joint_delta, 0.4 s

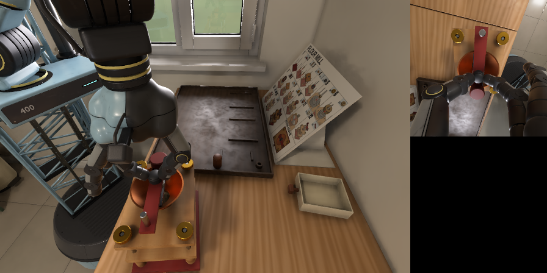R joints -36 36 -51 104 31 57 114, 695 -18 1083, -2 -2 -100, -78 -62 2, 15, tips 0 -20 174, 30 96 176, 0 18 177, -30 95 176. Torso joints 554. Camera 912 -141 1364, -46 60 -66, 81 59 -3

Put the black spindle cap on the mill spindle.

R499498499499499502501485t500513495i500500500m500479491r500501499
